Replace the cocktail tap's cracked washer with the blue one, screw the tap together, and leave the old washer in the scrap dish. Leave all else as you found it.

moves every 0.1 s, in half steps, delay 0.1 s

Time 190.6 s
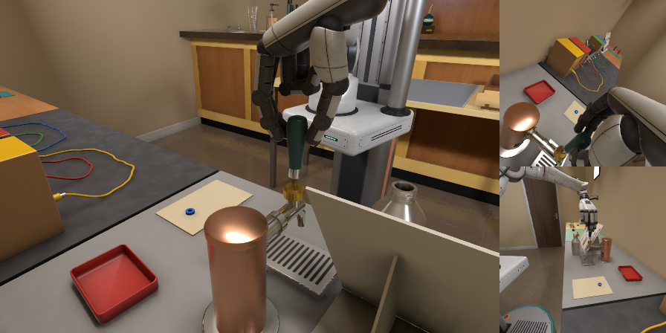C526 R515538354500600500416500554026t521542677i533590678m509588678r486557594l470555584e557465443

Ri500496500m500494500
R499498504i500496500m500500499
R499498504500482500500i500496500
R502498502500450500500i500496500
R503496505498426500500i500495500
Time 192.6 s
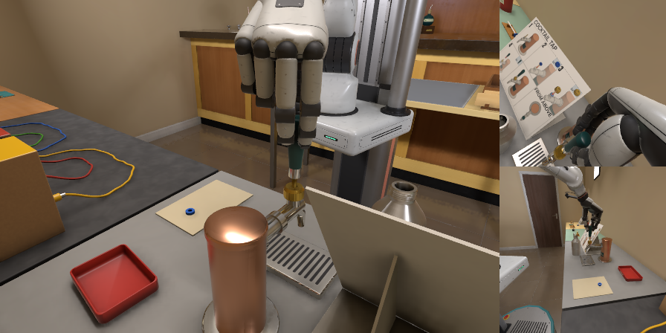C526 R515538354499600501484501401018t522545676i534584678m509584677r486558581l469558573e555445479

R499496504500450498500
R499496504500448498500r499502499
R499496504498446498500
R497496504498440498500
R497496504500432498500
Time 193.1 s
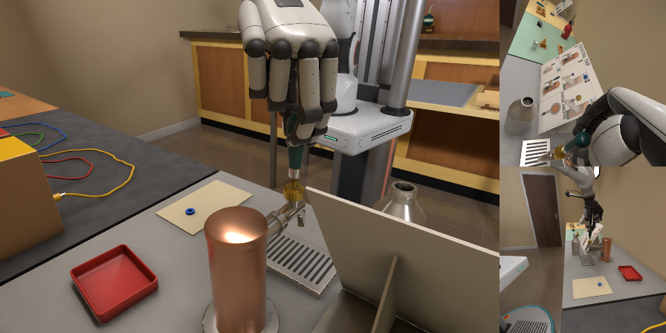C526 R515538354499600500532500405018t522545676i534584678m509584677r485561579l469559572e549448473

R499496504502424498500
R497494504502422498500
R497494504503418496500
R497494504503420496500
R499492504502426498500
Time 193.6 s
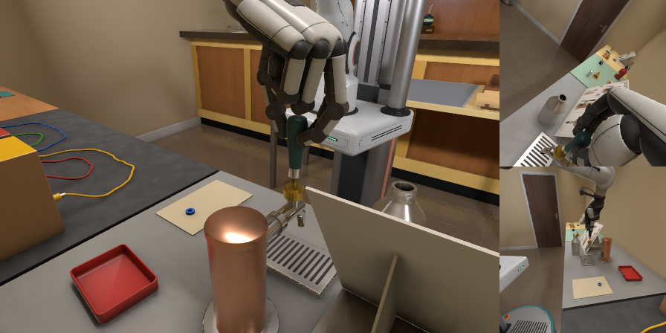C526 R515538354499600499588500452018t522545676i534584678m509584677r485561579l469559572e537460457

R500490502502434500500
R500490502502442498500
R500484502502464498500
R499482504504488501500
R501490504
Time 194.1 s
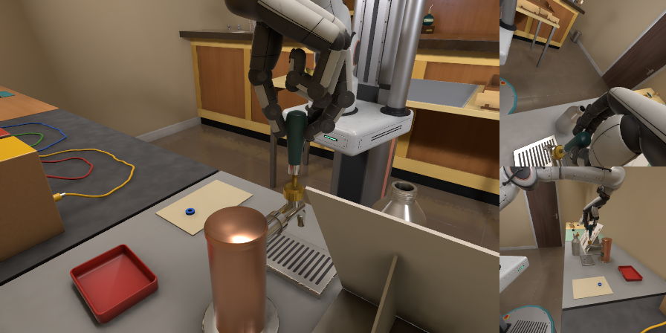C526 R514536354500600498600500499018t521545676i534584678m509584677r485561579l469559572e531476441

hold
Rt501521494i497488496m499489496
Rt501519494i498489496m500491496
R499498506
R492496517500508500500i498489496
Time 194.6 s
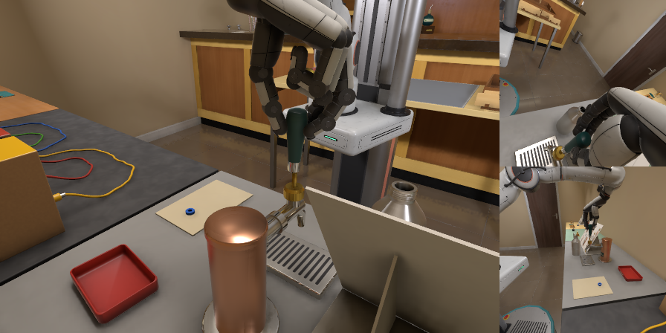C526 R515536354500600500600500499018t521544676i534584678m509584677r485561579l469559572e531477440

R485494532500516500500
R475504552498526500500t502521494i497489496m499489495
R466520566498536500500t502525492i497487495m499488494
R459530579498544500500t503528491i497485495m499486494
R458536583500550500500
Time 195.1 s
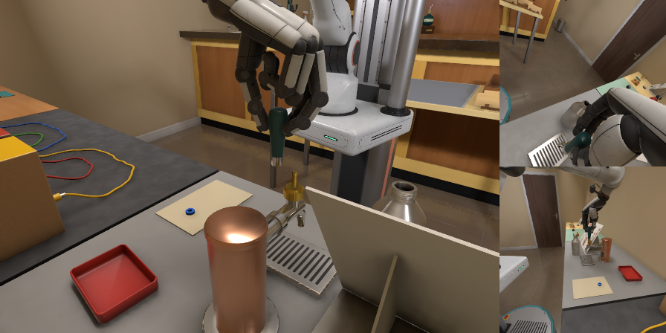C526 R508539366500600500597500476018t520544676i534583678m509584677r485561579l469559572e532465452

R455540587500556500500
R452544592498560500500
R449548596498566500500
R449550596500570502500
R449552596500570502500
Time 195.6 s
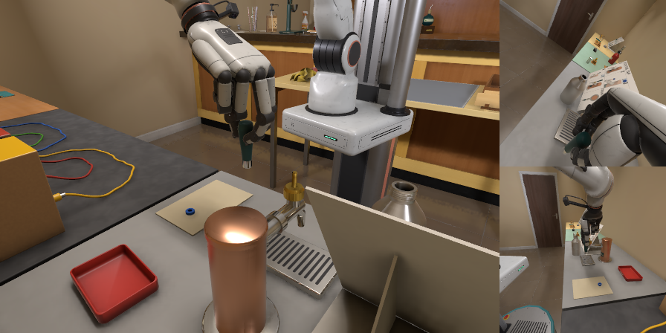C526 R495552390501600500567499426018t520544676i534583678m509584677r485561579l469559572e536451475

R449554596500568502500
R452556594499566504500
R452560592501564504500
R455562589502560502500
R456566581502554502500
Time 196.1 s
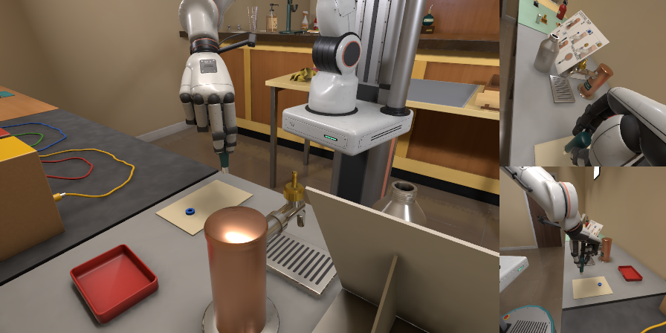C526 R481569415501600499509499400018t520544676i534583678m509584677r485561579l469559572e544445490

R466562564501542504500
R479556543503528505500
R489542522503514505500
R496528507502506502500
R500514500t504528490m499486493
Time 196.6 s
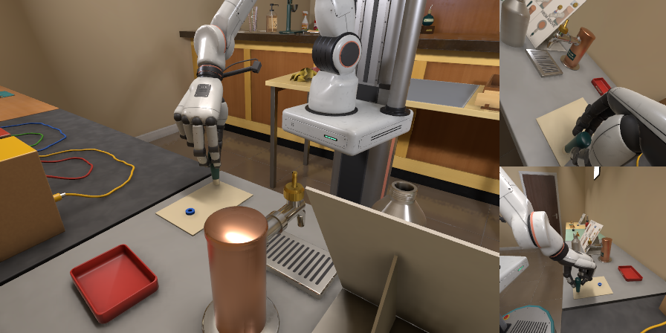C526 R474584428501600500479500402018t520544676i534583678m509584677r485561579l469559572e541445492

Rt504526492i497486495m499487494
Rt504521494i497489496m500490495
Rt504524493i497488496m500488495
Rt504527491i497486495m500487494
Rt502515496i498492497m499493497
Rt500501500i500499500m500499500
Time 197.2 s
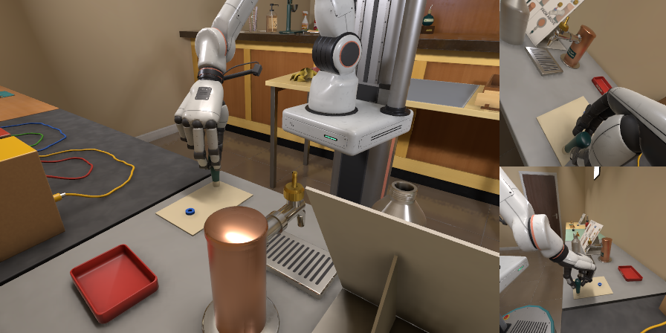C526 R474585428500600500478500402018t521544676i534583678m509584677r485561579l469559572e540445492

R500502500500500502500t500499500i500501500m500501500
Rt500499500i500502500m500502500
R502500500500502500500t500499500i500502500m500502500
Rt500498500i500503500m500503500
R500490500t500492500i500512500m500510500r500499502l500499502
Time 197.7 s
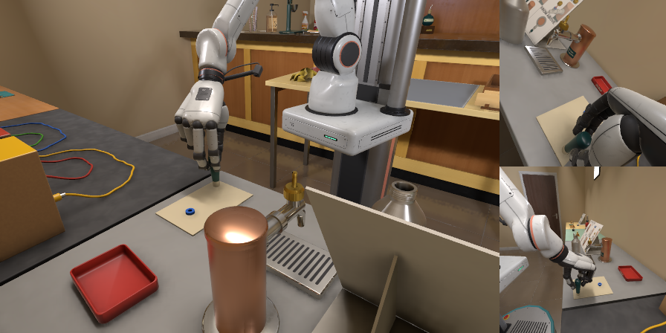C526 R474585428500600500477500403023t521542676i534585678m509586677r485561579l469559572e541445492

R500470500t500488500i499515500m500514501r500500505l501497507
R502448498500508500500t500492500r500498505l501498505
R505430495502522500500r500497509l502496505
R506426491502532498500r500499505l501499506
R507448487502530498500t501501500r500501505
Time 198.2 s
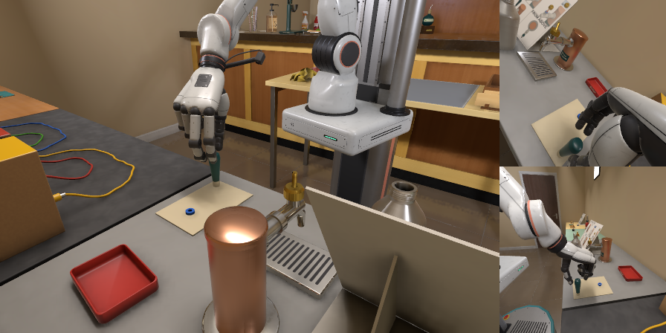C526 R475575427500600500469500405048t521531676i534601678m509600678r486559586l469556578e549443495

R509474486502524498500r500500503l500501504
R510486484502522498500
R510486484502522500500r500499502
R510486484502522500500r500499502l501500501
R510484484500522500500
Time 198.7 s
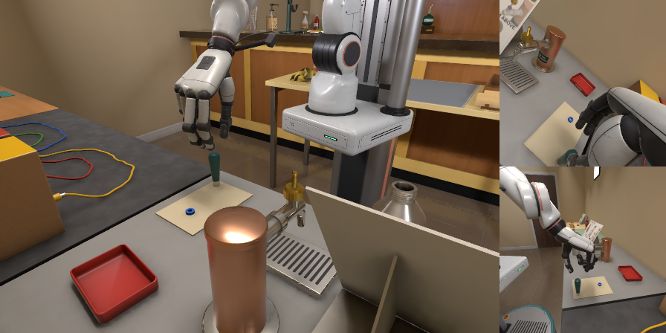C526 R477567423501600502447503415047t521532676i534601678m509601678r486558592l469556584e559442499

R510486484500522500500
R510486484500522498500
R510486484500522498500
R509488486502522500500
R509490486502522500500
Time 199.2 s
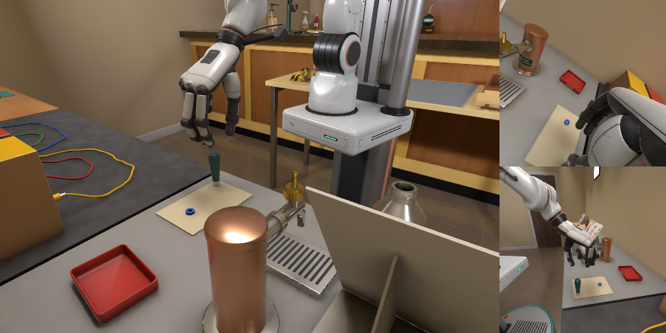C526 R480563418503600502430504429047t521532676i534601678m509601678r486557594l470556585e562441501

R508490483500522498500
R507490485500524498500
R509492486500524498500
R509490486502522500500
R507490485502522500500
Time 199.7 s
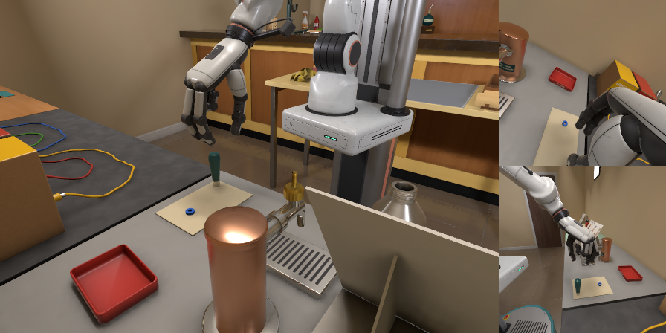C526 R482560414505600502416505446047t521532676i534601678m509601678r486557594l470556585e563441501

R511488478500532498500
R517486469501548496500
R521480459503558496500
R524480454503566496500
R527478450501576494500
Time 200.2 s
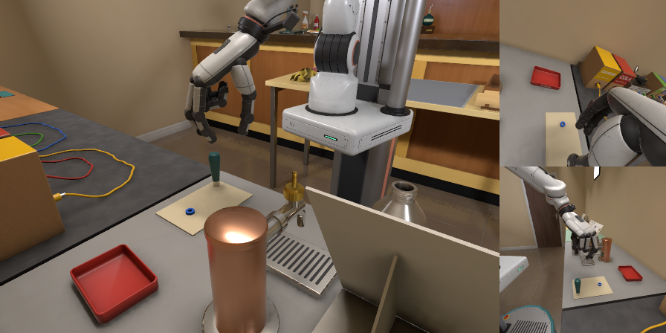C526 R486557406507600501402507481047t521532676i534601678m509601678r486557594l470556585e560442495

R530478445500586492500
R533480442500590492500
R537482440500592492500
R539482443499594494500
R539482443499594494500
